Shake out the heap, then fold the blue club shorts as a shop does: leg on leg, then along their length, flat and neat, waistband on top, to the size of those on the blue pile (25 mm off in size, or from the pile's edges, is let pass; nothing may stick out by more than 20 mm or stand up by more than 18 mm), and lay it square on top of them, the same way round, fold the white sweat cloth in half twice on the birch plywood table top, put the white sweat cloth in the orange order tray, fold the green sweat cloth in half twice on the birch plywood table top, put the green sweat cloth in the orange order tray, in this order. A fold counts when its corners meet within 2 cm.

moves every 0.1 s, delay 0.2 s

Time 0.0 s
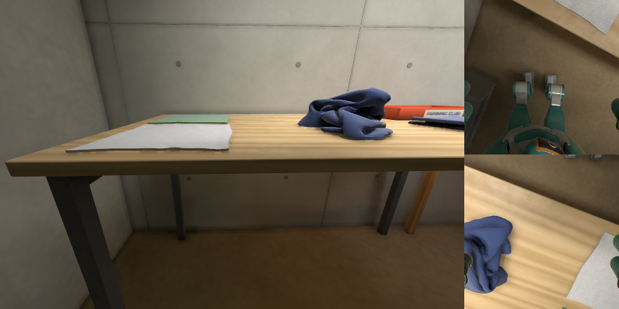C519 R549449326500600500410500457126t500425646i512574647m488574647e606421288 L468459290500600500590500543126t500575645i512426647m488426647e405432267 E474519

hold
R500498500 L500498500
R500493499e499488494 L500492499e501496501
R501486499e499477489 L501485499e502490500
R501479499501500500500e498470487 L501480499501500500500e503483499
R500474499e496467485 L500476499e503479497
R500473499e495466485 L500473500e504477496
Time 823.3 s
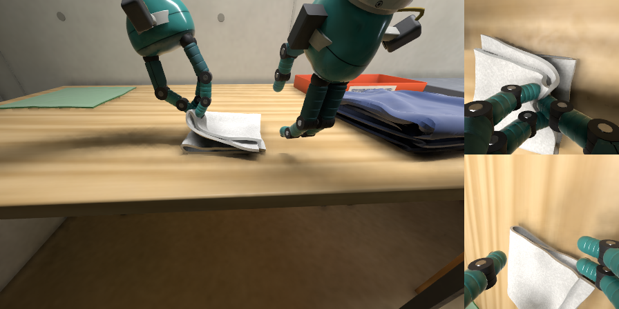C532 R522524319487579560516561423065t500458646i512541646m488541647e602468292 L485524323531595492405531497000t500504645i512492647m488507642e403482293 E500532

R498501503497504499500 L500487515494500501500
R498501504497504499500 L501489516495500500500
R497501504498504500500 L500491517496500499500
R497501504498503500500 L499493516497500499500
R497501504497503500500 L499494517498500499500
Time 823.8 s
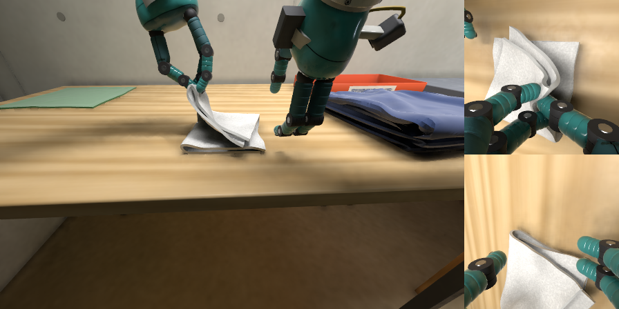C532 R520524321492582557511558419065t500458646i512541646m488541647e599469294 L485517331531593482405530494000t500504645i512492647m488507642e410478297 E500532

R497501504497504500500 L499495518498500499500
R498501504498504499500 L499496517499499499500e510493505
R498501503499503499500 L499498515499499499500e508494504
R498500502499502500500 L499499512
R499500501 L500500508500500499500
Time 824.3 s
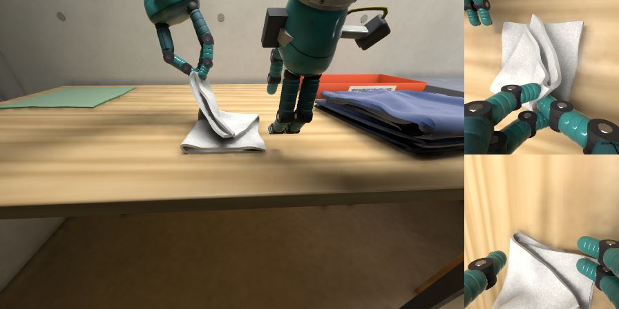C532 R519525323496584554506554416065t500458646i512541646m488541647e595469296 L485514340533592478406532492000t500504645i512492647m488507642e416475300 E500532

R500500501499501500500 L500499504
hold
R500500500500500500500
hold
R500501500
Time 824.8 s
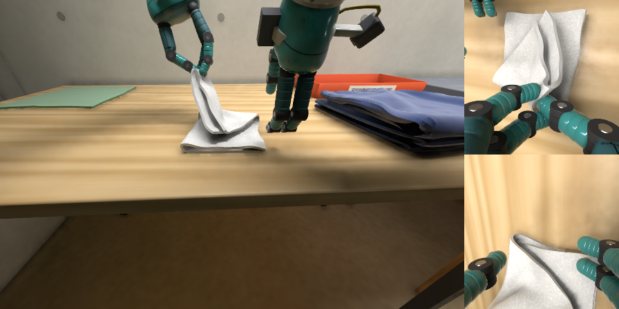C532 R519525323497585553504553415065t500458646i512541646m488541647e595469296 L485514343534591478406533492000t500504645i512492647m488507642e417475300 E500532

R500504501498501500500
R499507502496502500500
R499508503495502500500
R499508502494502500500e497499501
R499508502495502500500
R499507503495502500500
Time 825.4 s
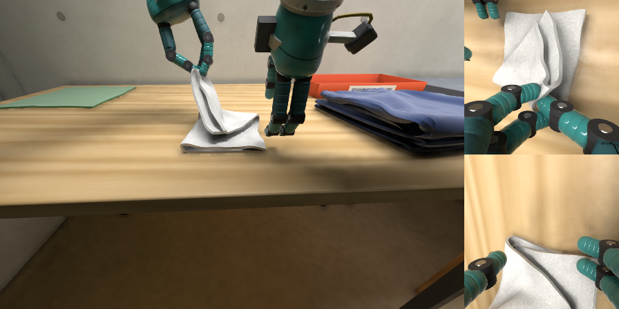C532 R518528324499588548502548412065t500458646i512541646m488541647e594470297 L485514343534591478406533492000t500504645i512492647m488507642e417474300 E500532

R500506502 L500501500499500500500
R500501501
hold
hold
R500500500
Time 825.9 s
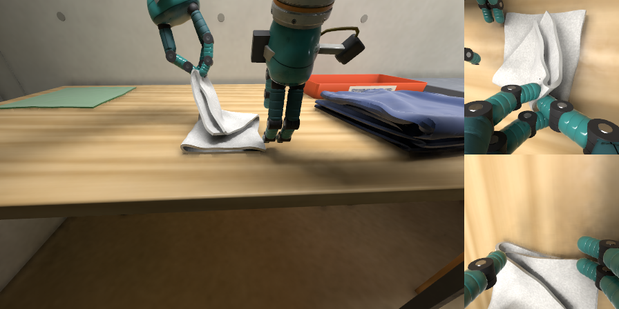C532 R518531325500591542500542409065t500458646i512541646m488541647e593471297 L485514343534591477406533492000t500504645i512492647m488507642e418475300 E500532

R500501500
R500503500
R500504500
R499503500
R499503500
R500503500
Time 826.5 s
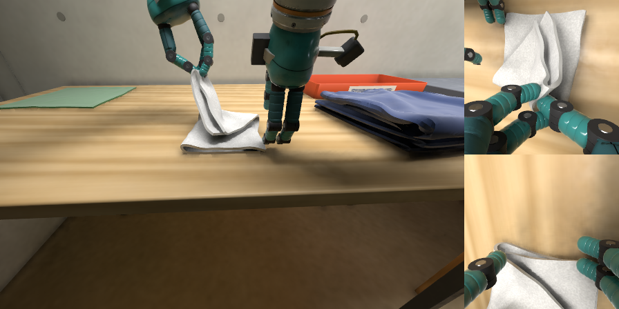C532 R518532325500590543500543410065t500458646i512541646m488541647e593471297 L485514343534591477406533492000t500504645i512492647m488507642e418475300 E500532

R500503500
R500503500
R500503500500501500500
R500503500
hold
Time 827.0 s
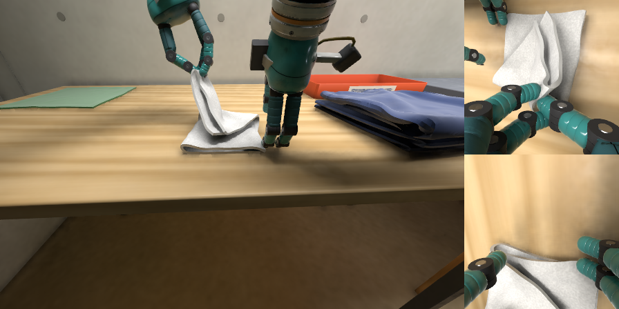C532 R518533325500590543500543410065t500458646i512541646m488541647e592472297 L485514343534591477406533492000t500504645i512492647m488507642e418475300 E500532

hold
R500500500
hold
Rm500501500
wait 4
R500500499
R500500497
R500500497
R500500497m500502500
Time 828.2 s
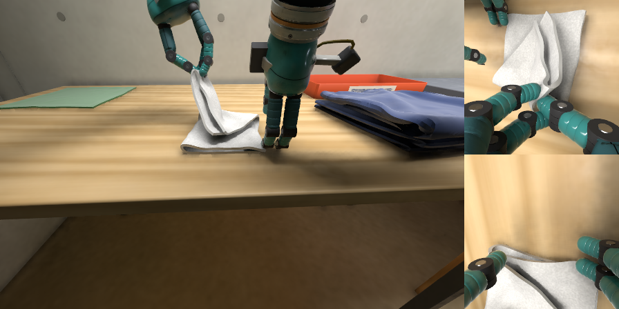C532 R518534324500591543499543409065t500458646i512541646m488540647e592473297 L485514343534591477406533492000t500504645i512492647m488507642e418475300 E500532

R500500497
R500501497
R500501497
hold
R500500498
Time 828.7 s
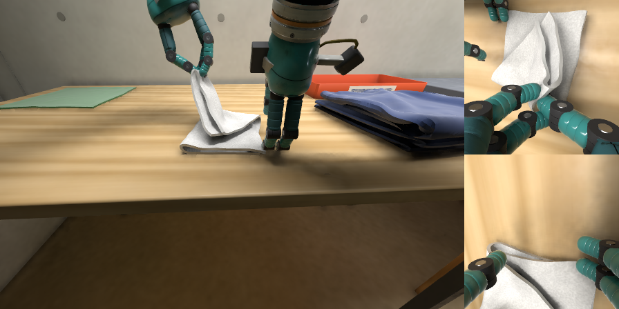C532 R518534323500590543499543410065t500458646i512541646m488540647e592473297 L485514343534591477406533492000t500504645i512492647m488507642e418475300 E500532

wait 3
Rm500502500
hold
L500500501
L501500504501500500500
L502500508503500499500
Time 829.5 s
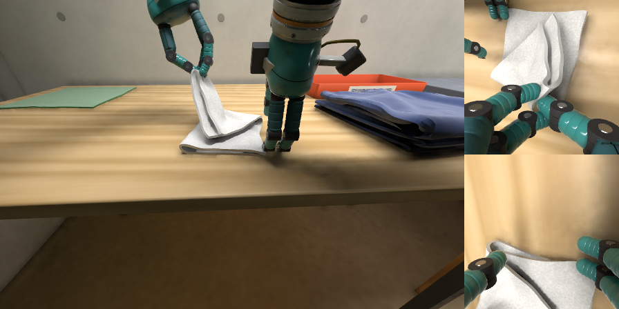C532 R518534322500590543499543410065t500458646i512541646m488540646e592473297 L485514343534591477406533492000t500504645i512492647m488507642e418475300 E500532

Rm500502500 L502501513505500499500
L503501516506499499500
L503502518506499498500
L502504519506500498500
L501505519506500499500
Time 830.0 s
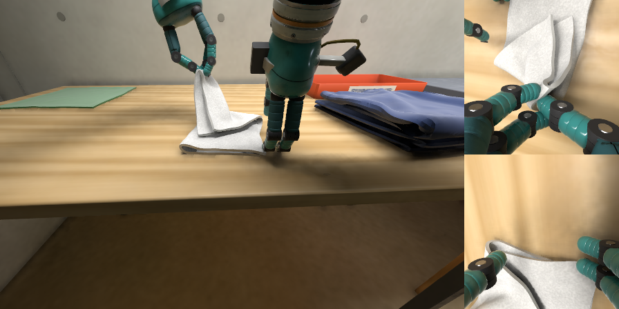C532 R518534322500590543499543410065t500458646i512541646m488541646e592473297 L486515351536592485407536494000t500504645i512492647m488507642e420474301 E500532

L501505518506500499500
L500507518506500499500
L500510518506500500500
L500512517506499500500
L500513516505499500500
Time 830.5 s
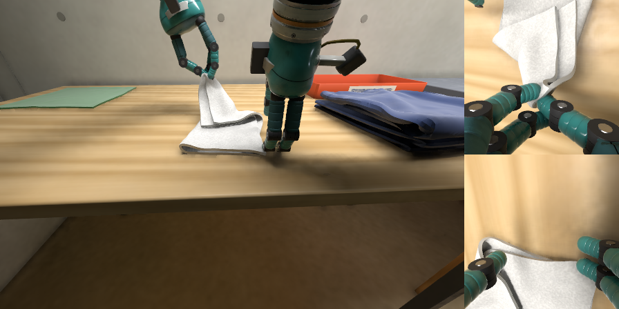C532 R518534322500590543499543410065t500458646i512541646m488541646e592473297 L486518361537593495407537498000t500504645i512492647m488507642e424475302 E500532

L499514514505500500500
L498514512505500500500
L497514511504500500500
Rm500502501 L497512508503500500500
L497510506
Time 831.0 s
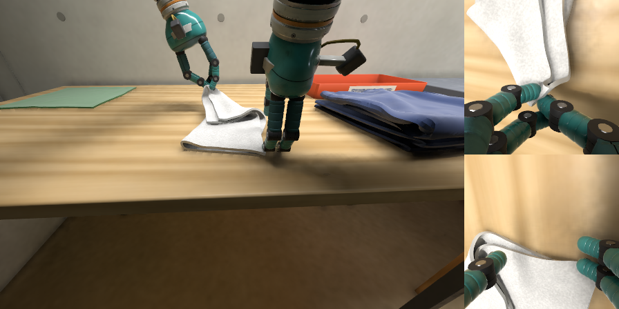C532 R518534322500590543499543410065t500458646i512541646m488541646e592473297 L485526368538593503407538501000t500504645i512492647m488507642e427478302 E500532

L497507504502500500500
hold
L499501501
hold
Rm500501500
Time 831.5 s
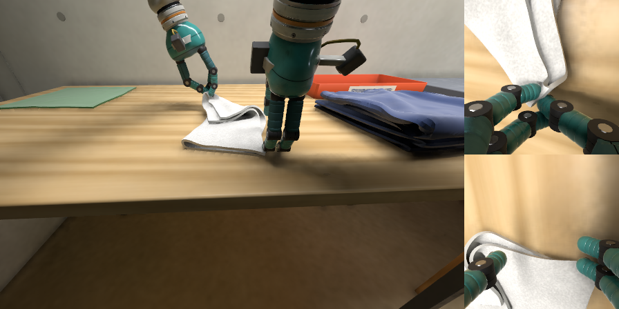C532 R518534322500591543499543409065t500458646i512541646m488541647e592473297 L484529370538592505407538502000t500504645i512492647m488507642e427480302 E500532

R500500500
R500497500
R500493501
R499492502501499500500m500501499
R498494504501498500500
R497496508501497500500m500499500
R495496513502496500500
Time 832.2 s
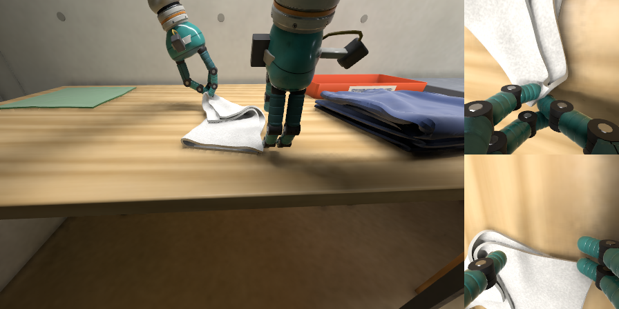C532 R518531322500590543500543410065t500458646i512541646m488541647e592472297 L484529370538592505407538502000t500504645i512492647m488507642e427480302 E500532

R493497517502496500500
R492498519502497500500
R492499519502497500500
R493499518502497500500
R493500517502497500500
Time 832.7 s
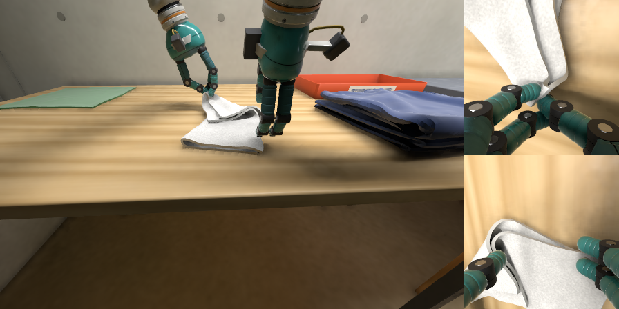C532 R514530331497589546506546411065t500458646i512541646m488540647e590471298 L484529370538592505407538502000t500504645i512492647m488507642e427480302 E500532

R493501516
R493502515501498500500
R493502515502498500500
R493502515e493498503
R494502515501498500500
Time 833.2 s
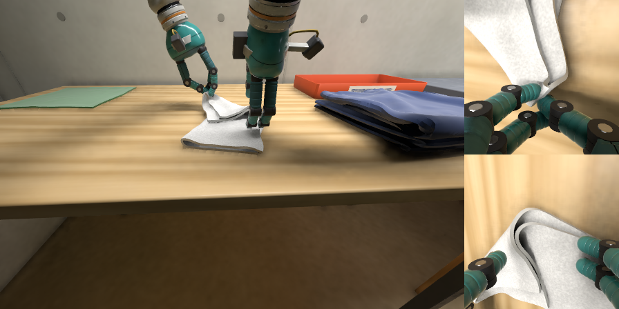C532 R510530340495588548510548413065t500458646i512541646m488540647e586472299 L484529370538592505407538502000t500504645i512492647m488507642e427480302 E500532

R494501515501498501500
R496501515
R497500517501499500500
R498500518
R498500517
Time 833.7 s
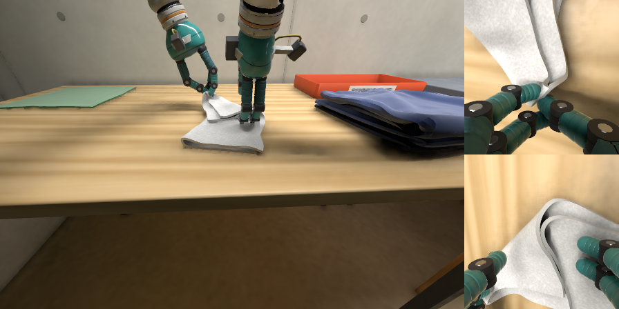C532 R507531348493587549512549414065t500458646i512541646m488540647e583471301 L485529370538592505407538502000t500504645i512492647m488507642e427479302 E500532

R498499515
R495495513
R493491510
R495488509500501500500
R497487508500502500500
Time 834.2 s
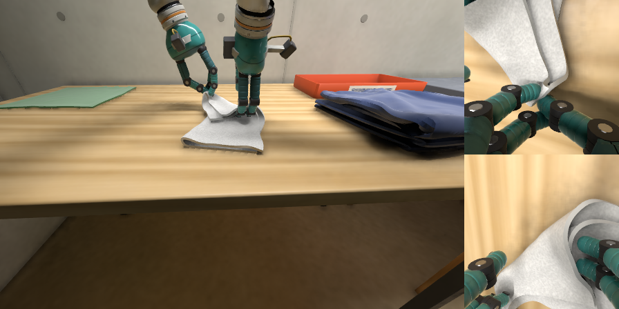C532 R506529356493587549513550414065t500458646i512541646m488540647e579471302 L484529370538592505407538502000t500504645i512492647m488507642e427479302 E500532

R499487507500502500500
R499489506500502500500
R499491505
R500494503
R500497501
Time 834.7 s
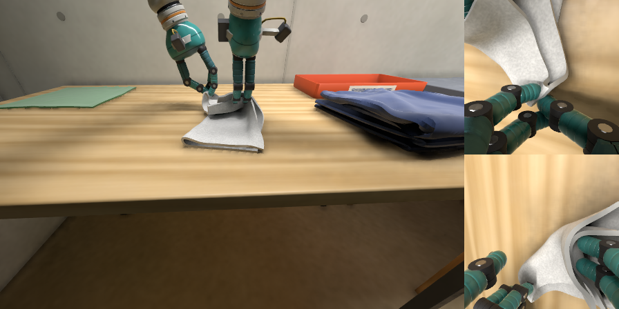C532 R504523360495587549510550414065t500458646i512541646m488540647e576468303 L484529370538592505407538502000t500504645i512492647m488507642e427479302 E500532

R500499500500501500500
R500500500
hold
hold
R503498503500501500500
